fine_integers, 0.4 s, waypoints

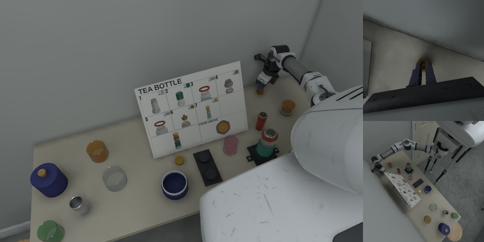R 819 -368 32, 16 8 -98, 46 -89 0, 10. Base. Camera 108 250 951, 59 -18 -79, -36 -93 -6
81854,-36802,3243,-29985,-7359,-2752,1044,0,0,0

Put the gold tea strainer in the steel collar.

81696,-36642,7035,-29885,-7681,-2743,613,-5,3,0
